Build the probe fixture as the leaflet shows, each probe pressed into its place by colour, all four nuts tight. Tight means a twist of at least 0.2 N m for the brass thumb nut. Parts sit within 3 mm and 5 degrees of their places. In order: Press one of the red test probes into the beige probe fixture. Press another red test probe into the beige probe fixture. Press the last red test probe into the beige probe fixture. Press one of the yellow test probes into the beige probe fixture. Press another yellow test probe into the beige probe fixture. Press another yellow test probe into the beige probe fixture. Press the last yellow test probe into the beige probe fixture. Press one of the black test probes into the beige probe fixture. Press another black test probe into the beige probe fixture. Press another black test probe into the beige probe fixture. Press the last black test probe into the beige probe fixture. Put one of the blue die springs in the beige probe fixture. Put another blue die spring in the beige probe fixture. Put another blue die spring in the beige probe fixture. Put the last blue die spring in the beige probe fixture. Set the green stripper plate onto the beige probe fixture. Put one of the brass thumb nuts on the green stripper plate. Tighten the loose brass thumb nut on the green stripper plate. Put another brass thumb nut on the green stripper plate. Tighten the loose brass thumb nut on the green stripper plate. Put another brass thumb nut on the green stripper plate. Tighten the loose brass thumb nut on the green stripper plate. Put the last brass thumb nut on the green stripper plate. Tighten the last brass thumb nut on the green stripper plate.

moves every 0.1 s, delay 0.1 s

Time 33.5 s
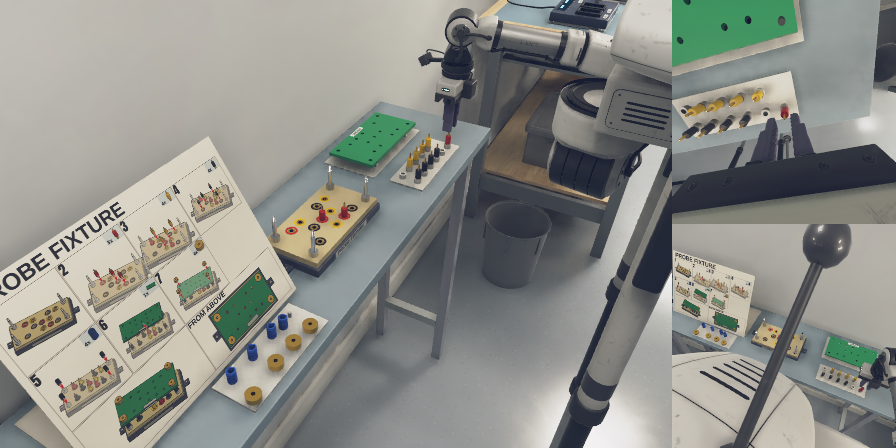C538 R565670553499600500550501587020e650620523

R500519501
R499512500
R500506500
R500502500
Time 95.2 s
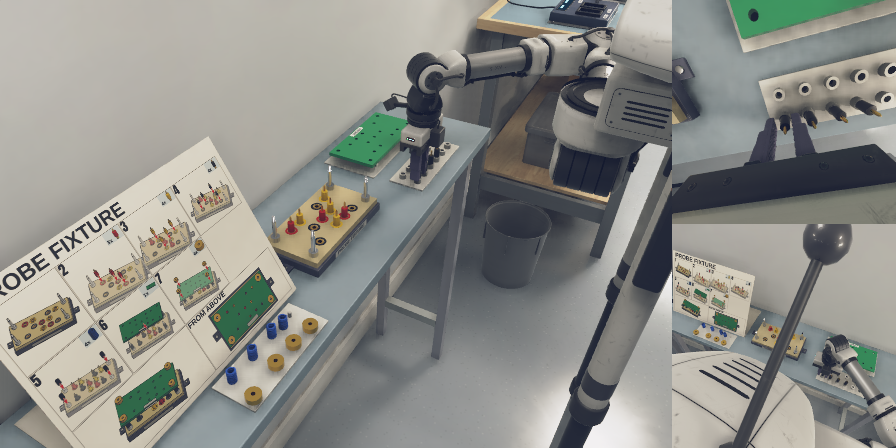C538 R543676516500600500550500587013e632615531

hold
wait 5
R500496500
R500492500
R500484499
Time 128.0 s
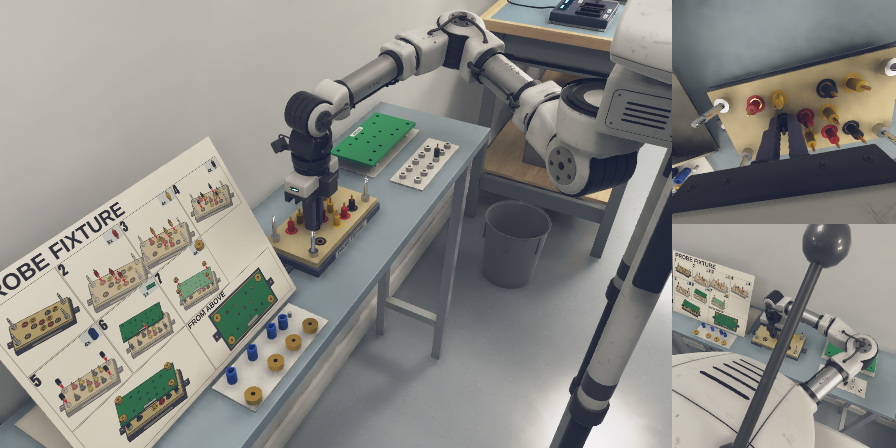C538 R489673468500600500550500587013e558605525

hold
hold
hold
hold
R501497500
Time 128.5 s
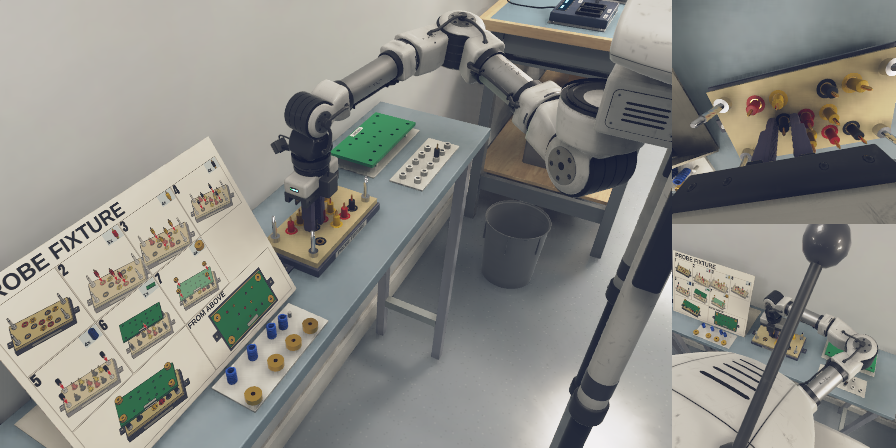C538 R489673468500600500550500587019e558605525

R501492500
R500484500
R500477501
R502470504
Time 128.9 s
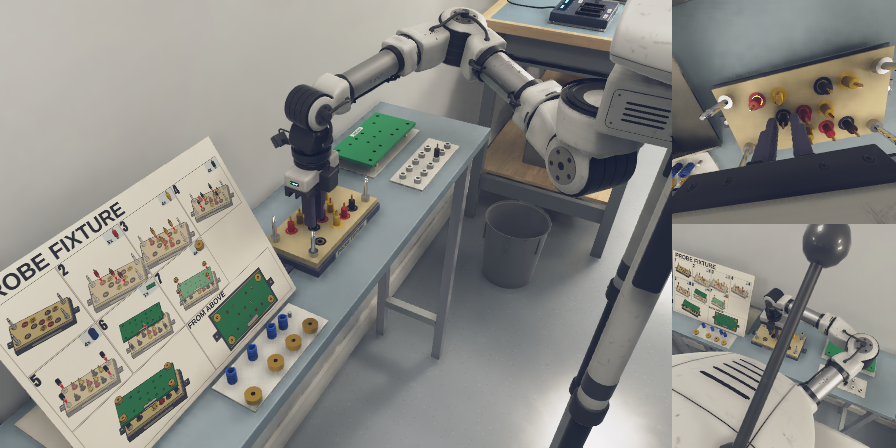C538 R489667468499600500550500587019e559602525

R508468508
R519475518
R530486530500500500504
R535495536
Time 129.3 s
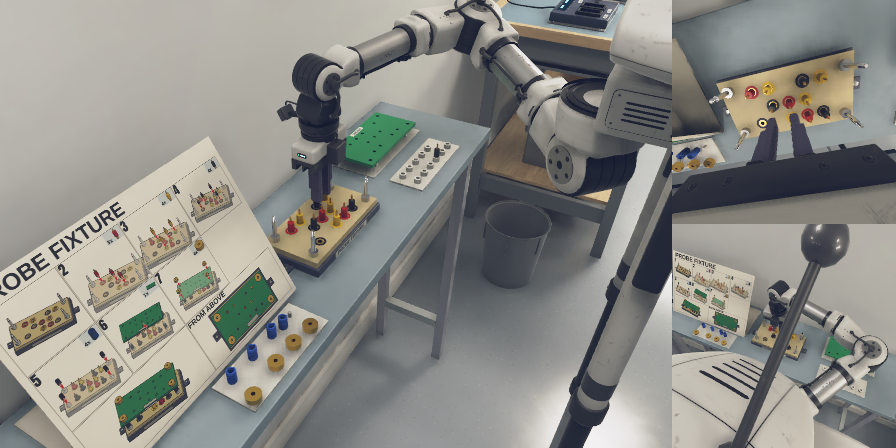C538 R496657475499600500550500587019e569597529

R536499537
R536500535
R537500535
R537499536
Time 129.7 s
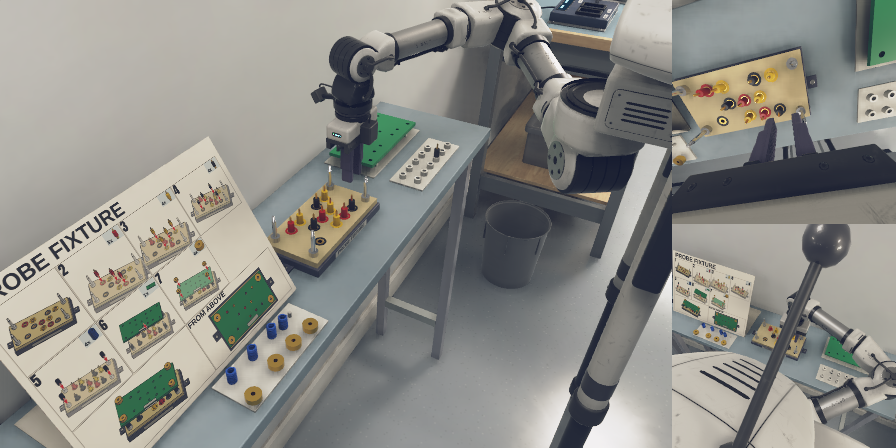C538 R510657490499600500550501587023e590599534

R536499537
R537499538
R538500538
R538501537
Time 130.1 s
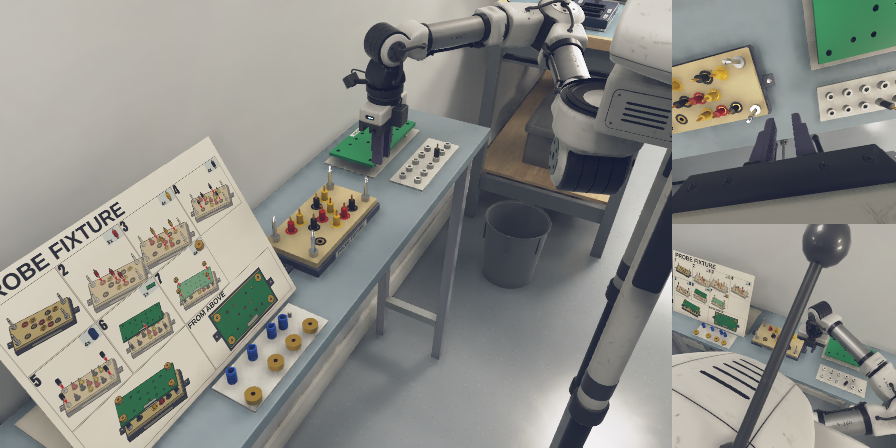C538 R526656506499600500550501587023e612602535

R537502535
R536501535
R535499537
R535499538
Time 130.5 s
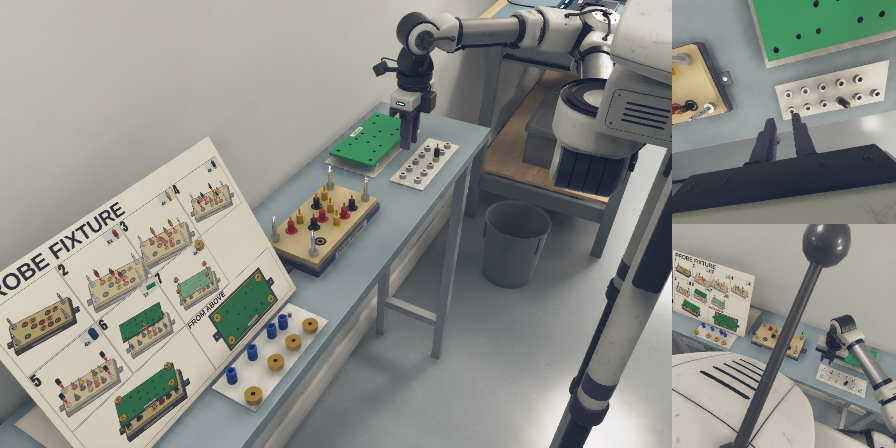C538 R540657520499600500550501587023e630607531

R535502537
R533508535
R530515533
R520526523
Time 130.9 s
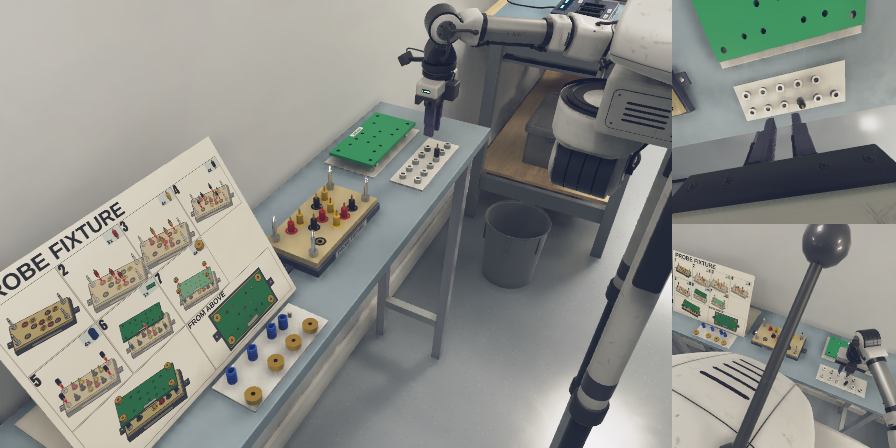C538 R554660535499600500550501587023e644611526

R510534512
R502534503
R500528501
R499520500
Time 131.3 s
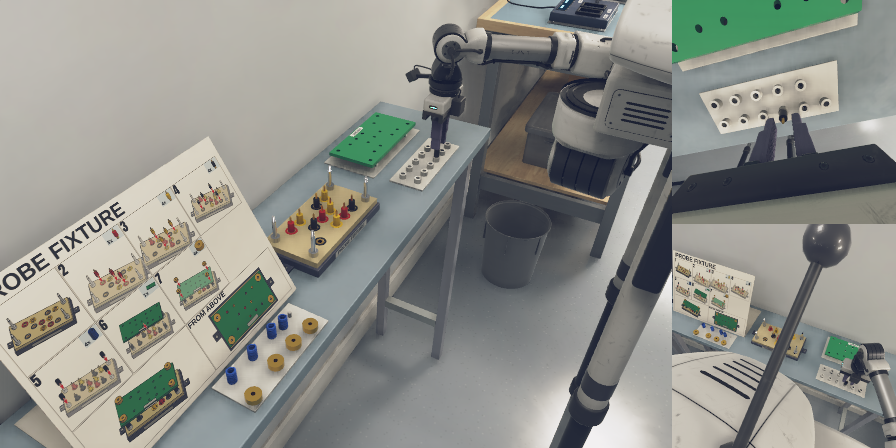C538 R556672538499600500550500587023e646618525

R500514500
hold
R500502500
hold
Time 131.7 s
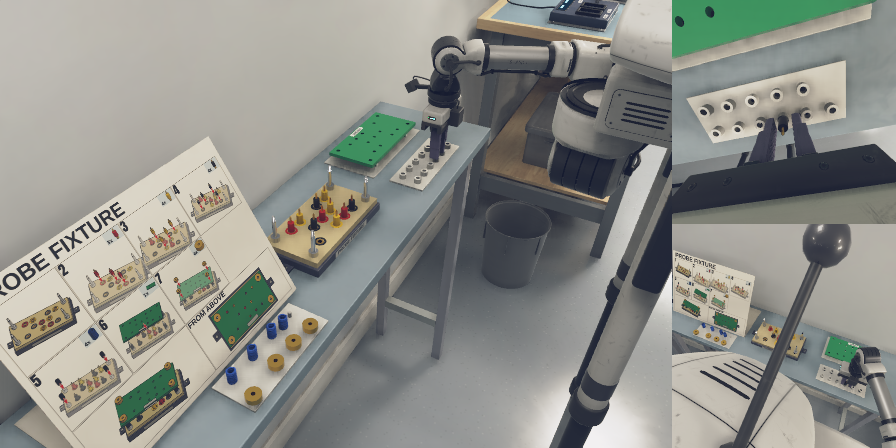C538 R556676538499600500550500587023e646620525

R500500500500500500477
hold
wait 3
R500500500
hold
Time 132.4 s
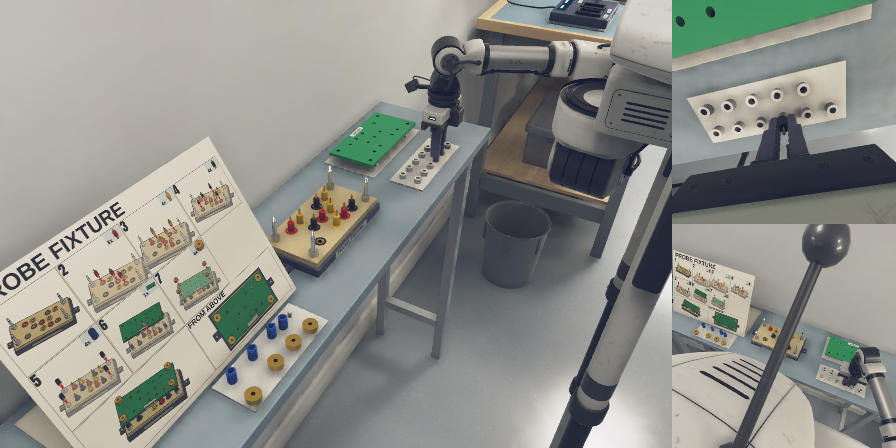C538 R556676538499600500550500587012e646620525

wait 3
R500496500
R500490500
R500482500
R500475500
R499467499
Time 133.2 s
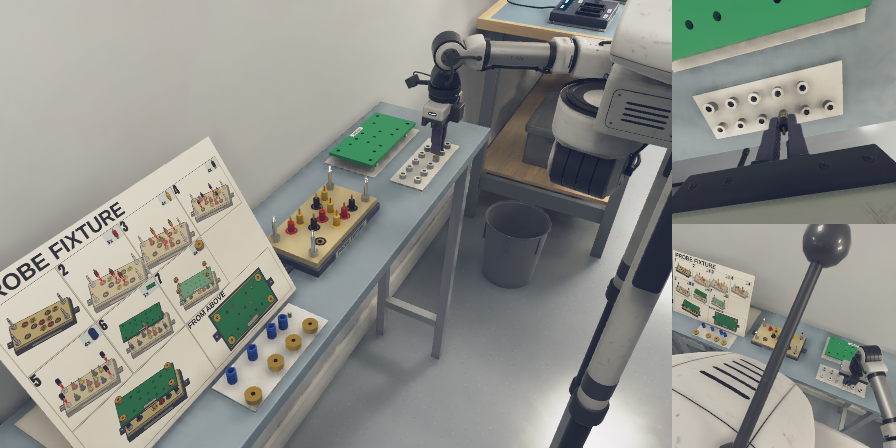C538 R556671538499600500550500587012e646616525

R496461496
R488462485
R478469473
R471482463
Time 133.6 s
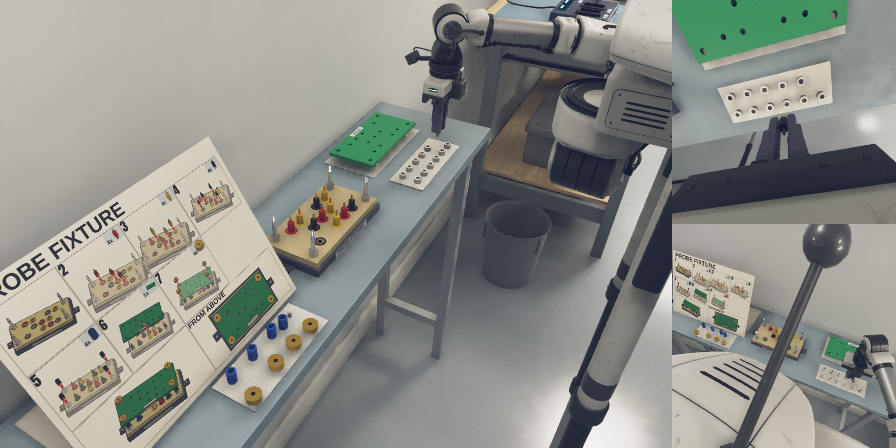C538 R553656534499600500550500587012e642608526

R468493459
R466500459
R465501460
R464500459e456487510
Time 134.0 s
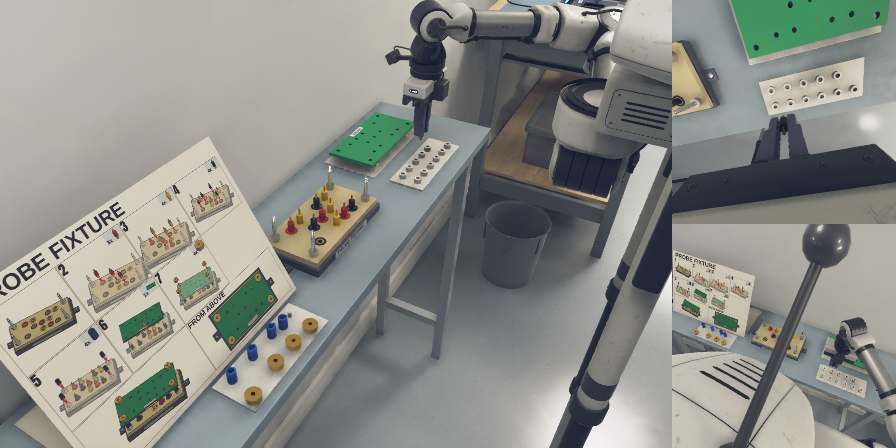C538 R540653518500600500550500587012e627604531

R463499458
R464499457
R464499456
R465500456
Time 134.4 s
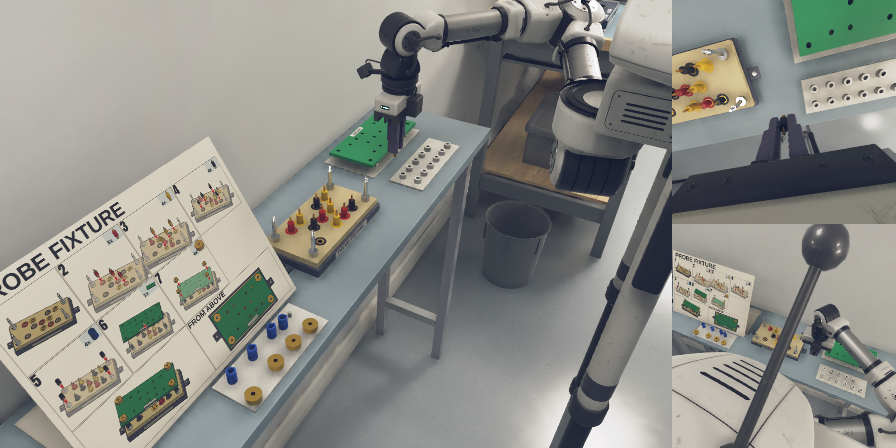C538 R525653501500600500550500587012e607598534

R466500457
R467500457
R467499458
R466499457
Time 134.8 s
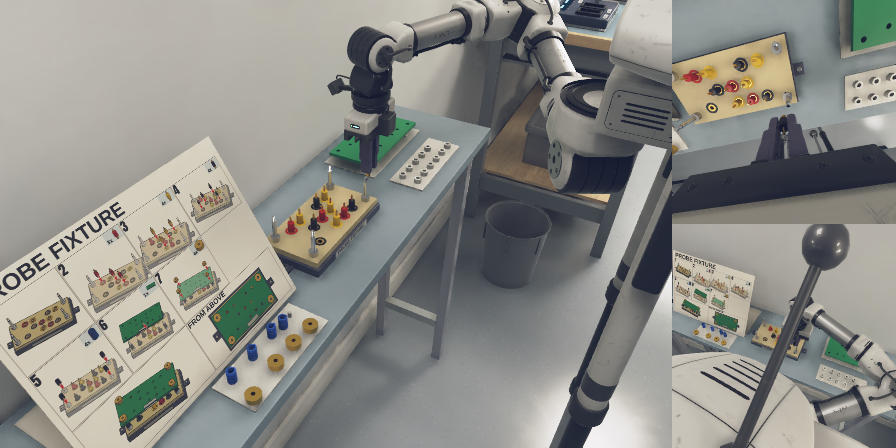C538 R512653483500600500550500587012e584595532

R466501456
R465502457e444508484
R466505460
R474516469
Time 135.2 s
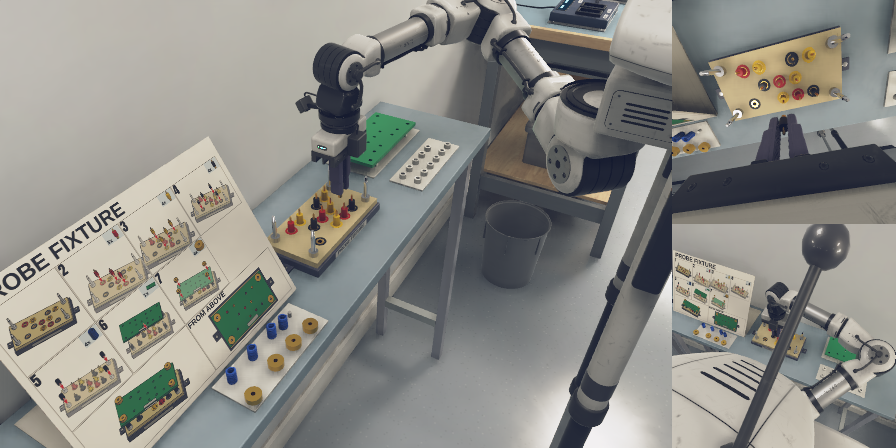C538 R498653465500600500550500587012e562596525

R484528480
R493532491
R497530498
R499522500
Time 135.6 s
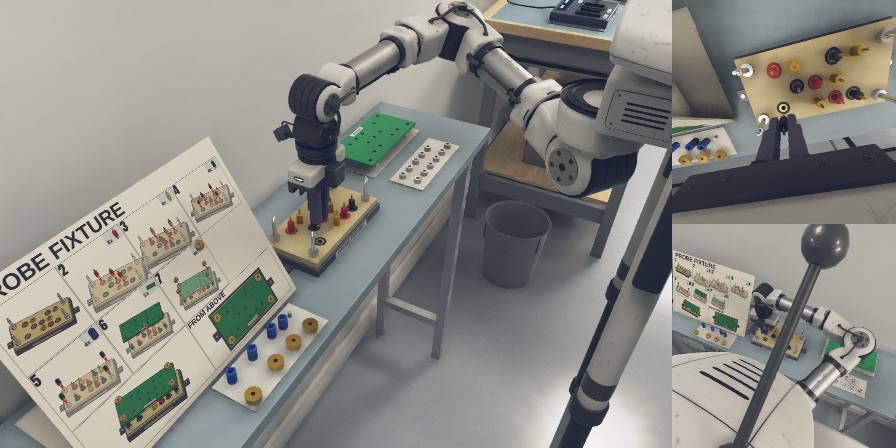C538 R491664458500600500550500587012e554601522

R500514500
hold
hold
hold
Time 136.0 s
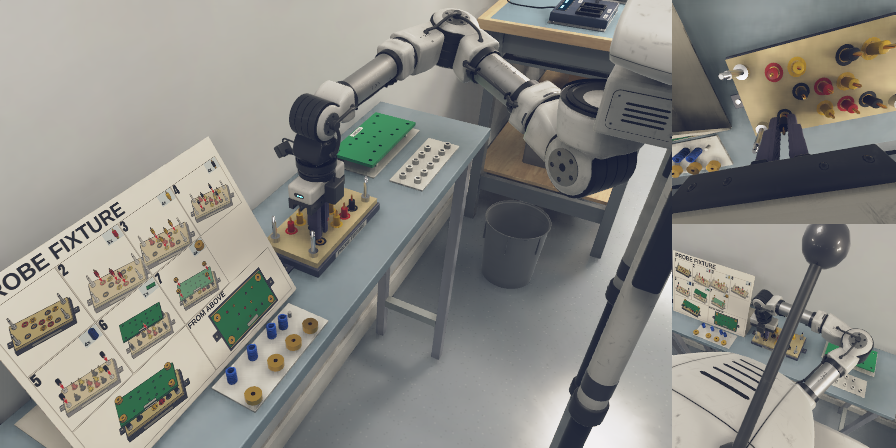C538 R491669458499600500550500587012e554603523

R500500500
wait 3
R501501500
R501503501
R501503501
R501503500
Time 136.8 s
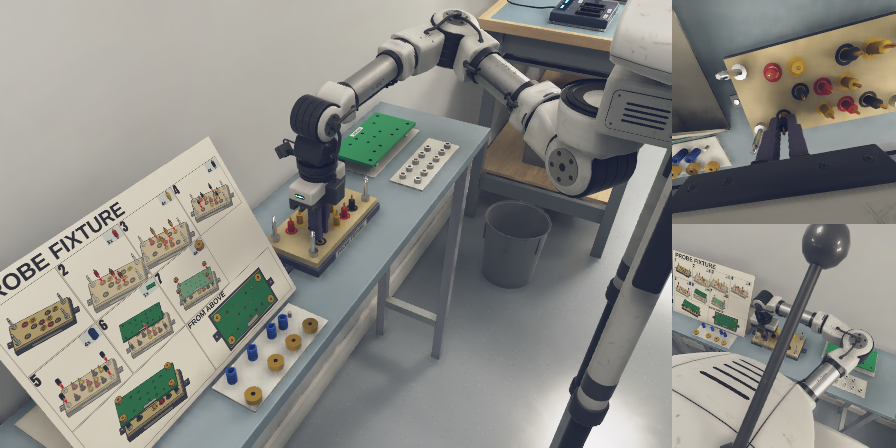C538 R492670458499600500550500587012e554603523

hold
R501503500
R501504500
R501504500
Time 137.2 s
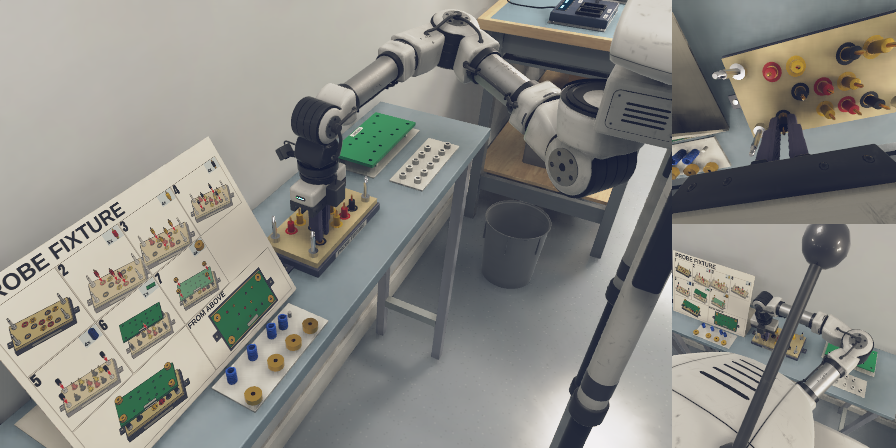C538 R492671458499600500550501587012e554604523

hold
R501502500
hold
hold
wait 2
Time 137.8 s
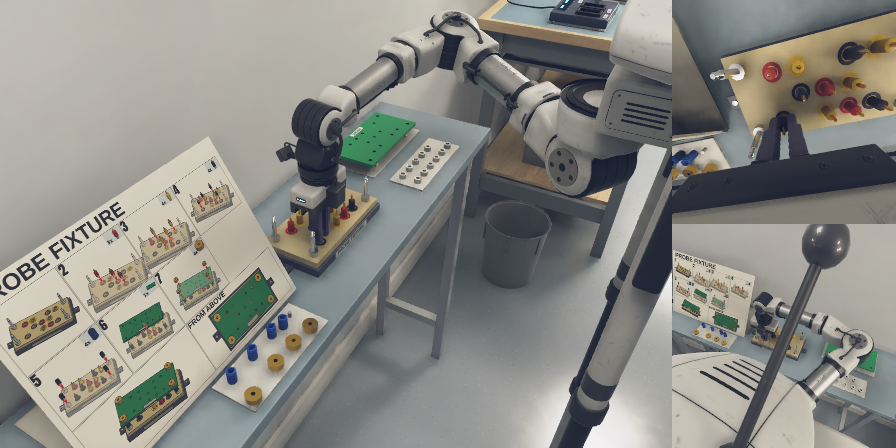C538 R492671458499600500550501587012e554604523

R501503500
R501505500
R501506500
R501507501
R501507500
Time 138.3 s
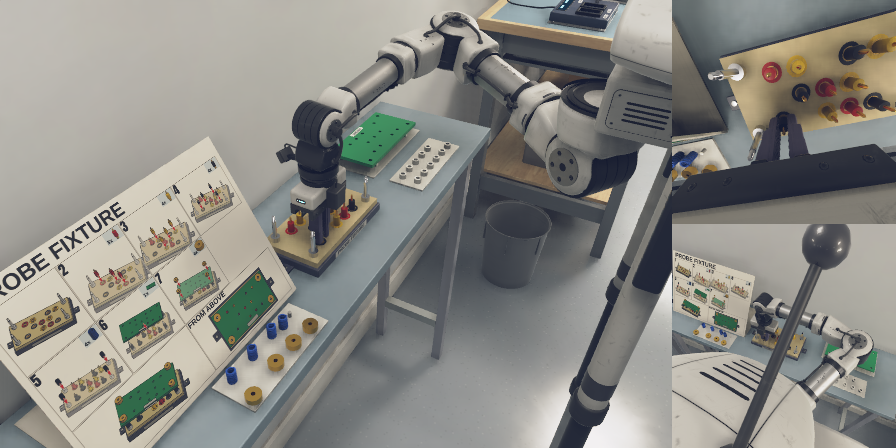C538 R492672458499600500550501587012e554604523

R501508500
R501507500
R501507500
hold
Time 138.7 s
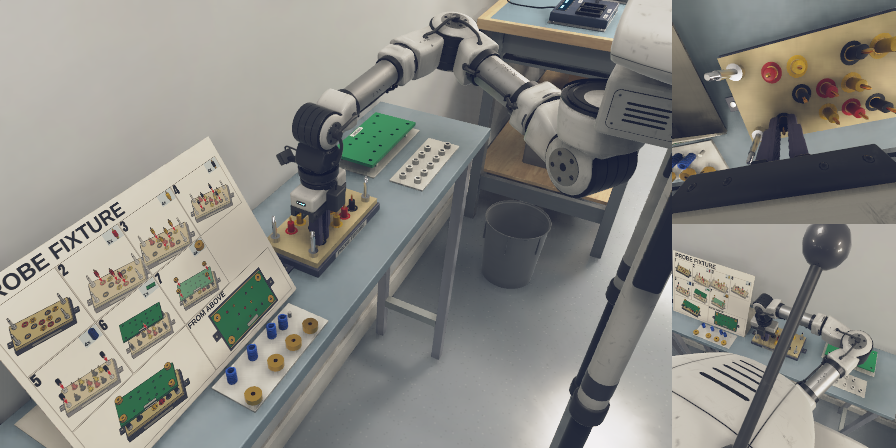C538 R492673458499600500550501587012e554605523

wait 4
R501504501
R501502501
R501501501
R501500500
R501499500
hold
hold
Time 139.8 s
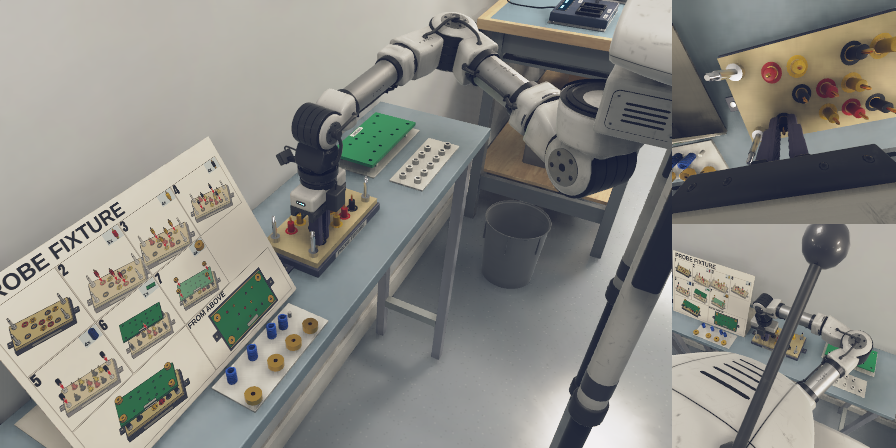C538 R492673458499600500550501587012e554605523

hold
hold
R501500501
R501501501500500499514
R501501501500500499507
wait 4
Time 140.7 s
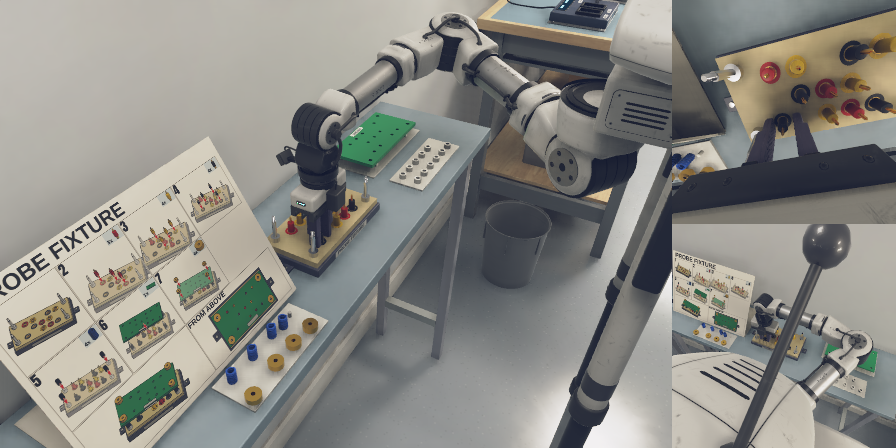C538 R492673458500600500550500587019e554605523

hold
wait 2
R500496500
R500490499
R500482499
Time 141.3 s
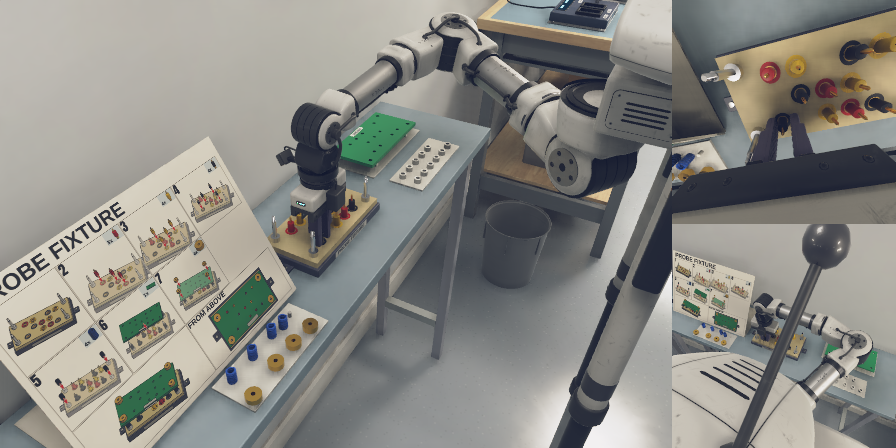C538 R492672458500600500550500587019e554604523

R500475499
R499468498
R497464492
R490472476
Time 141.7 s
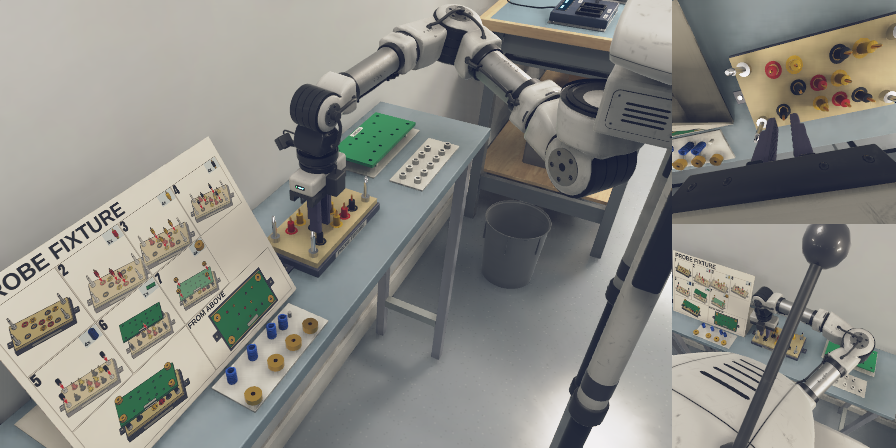C538 R492661457500600500550500587019e555598522

R484484461500500500512
R481496452
R481501450
R482503450
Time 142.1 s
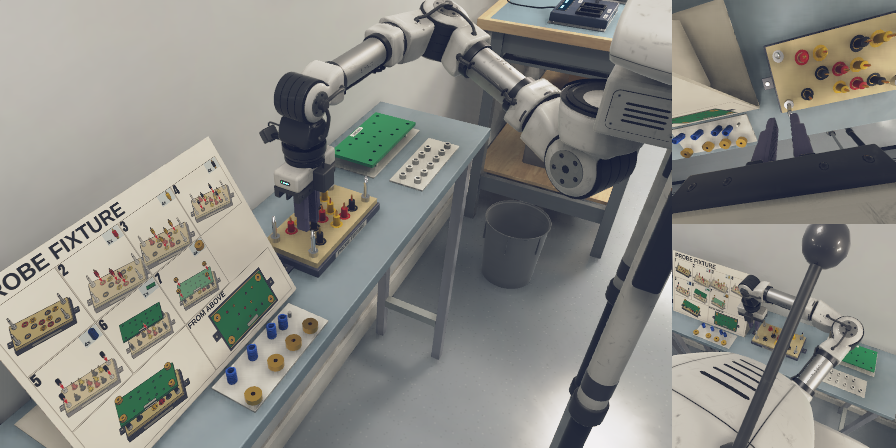C538 R486655441500600500550500587019e541596510

R482503451
R481503452
R479503452
R479502451
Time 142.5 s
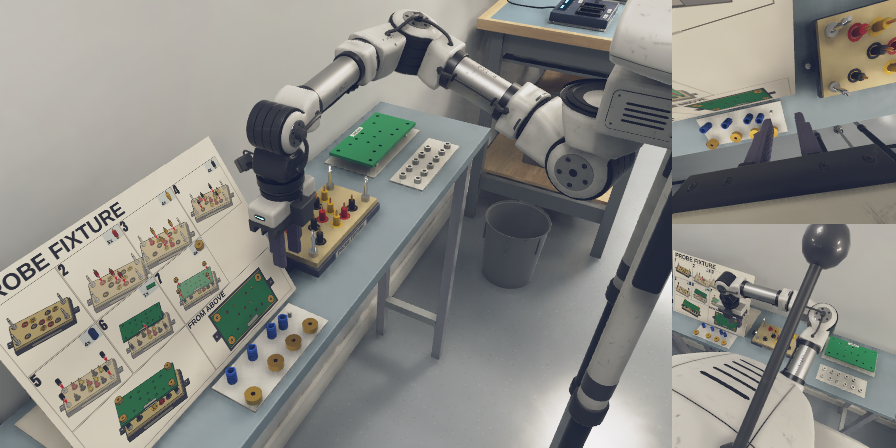C538 R478656421500600500550500587031e527597494

R479502451
R481509452500500501500
R484518457
R489530470
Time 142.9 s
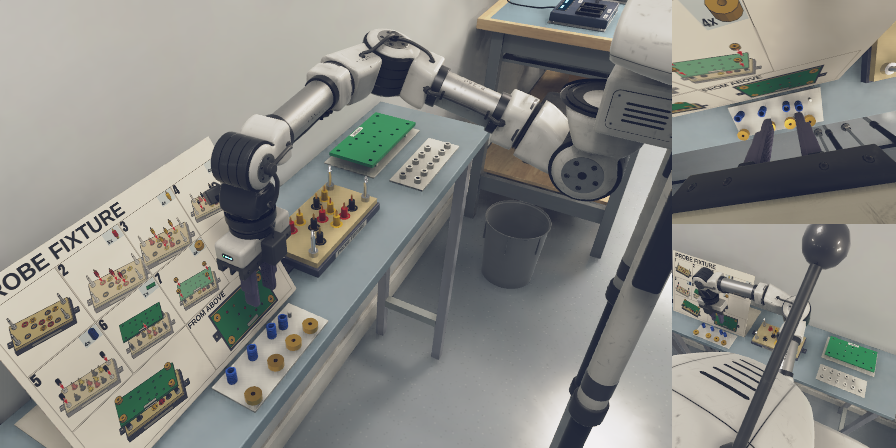C538 R470659402500600500550500587031e517600476

R494538485
R499537495
R501529499
R501519499
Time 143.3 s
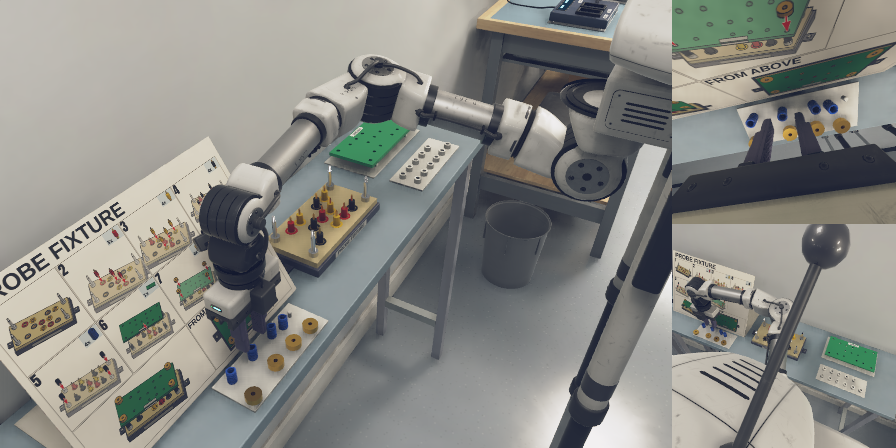C538 R468673395500600500550500587031e514607473

R500511500
R500506500
R500502500
hold
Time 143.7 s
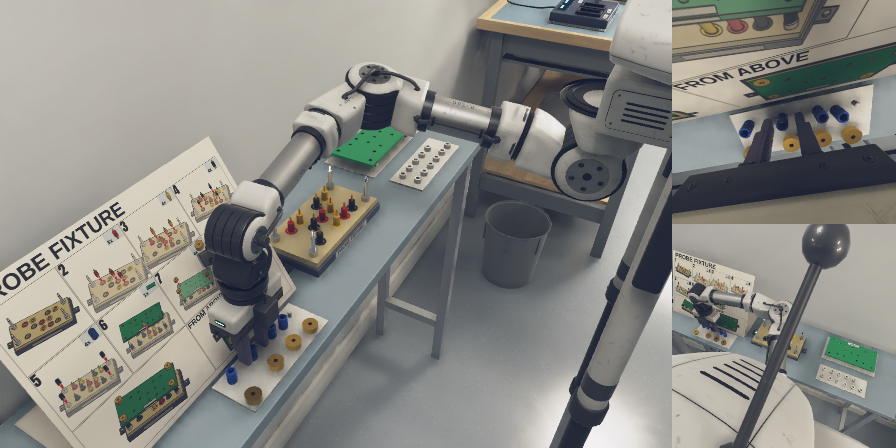C538 R468677395499600500550500587031e514609473

hold
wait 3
R499500499
R498500499500500500469
R498500499
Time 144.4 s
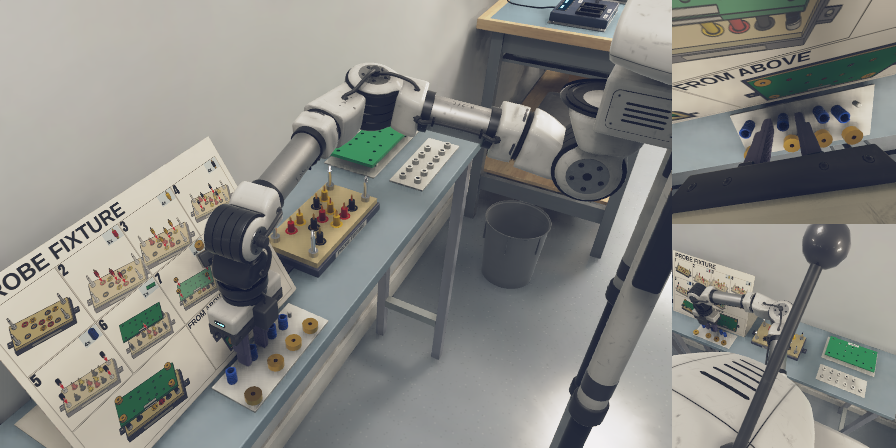C538 R468677395499600500550500587031e514609472

hold
hold
hold
hold
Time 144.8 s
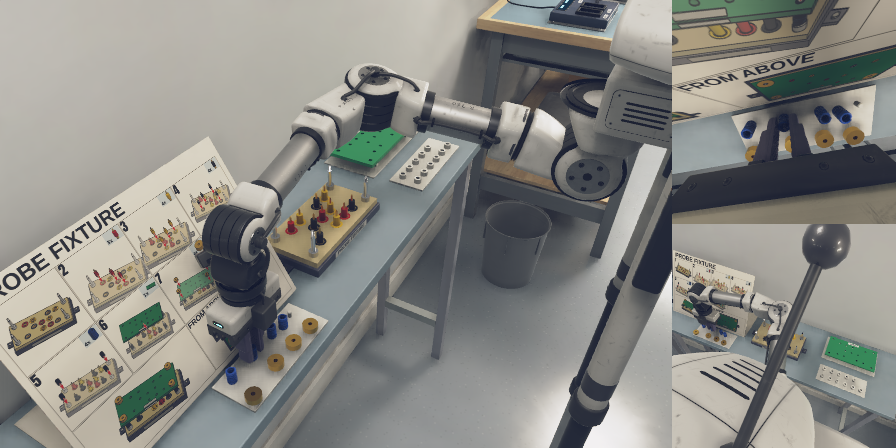C538 R468677395499600500550500587015e514609472

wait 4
R500497500
R500492500
R500484499
R500476500
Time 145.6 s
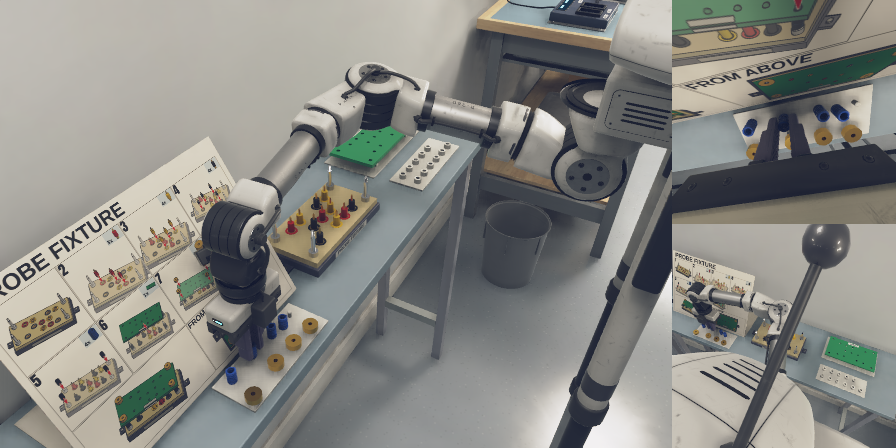C538 R468674395499600500550500587015e514607472

R501467503
R503463510
R509468524
R514476538
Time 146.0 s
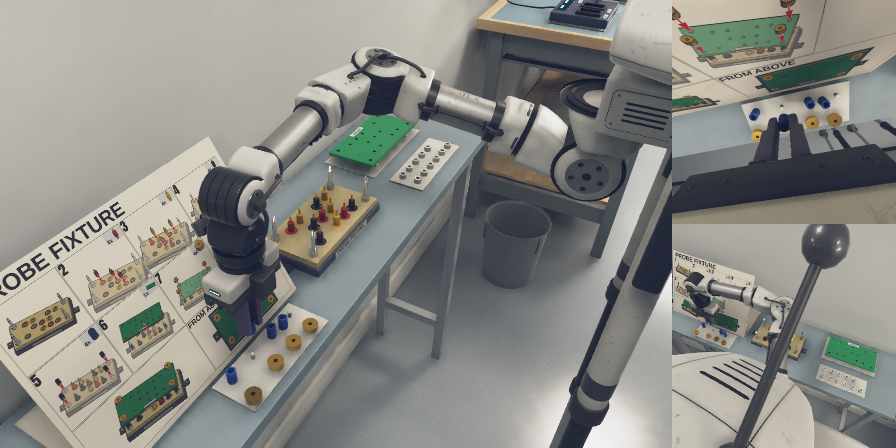C538 R469661399499600500550500587015e517600476

R518484547
R519489550
R520491551
R519491552
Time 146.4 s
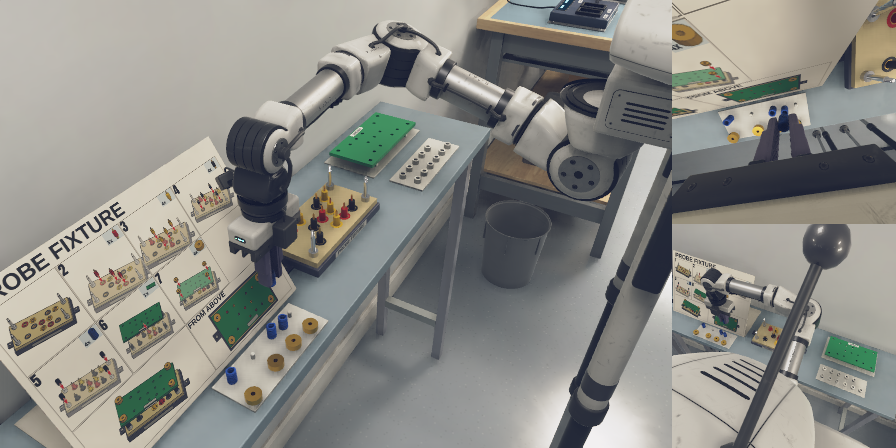C538 R477655419499600500550501587015e527596494

R518491552
R516492552
R508495552
R499496551
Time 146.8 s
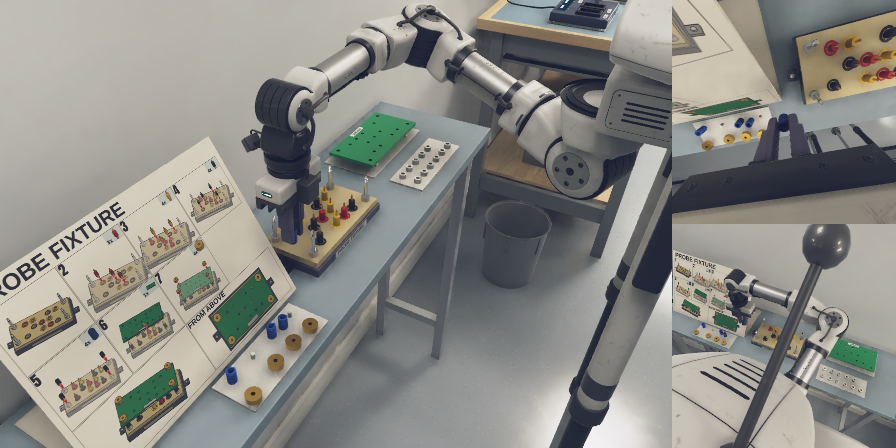C538 R482652440499600500550501587015e541595510

R487499546
R480501539
R478505529
R481508520
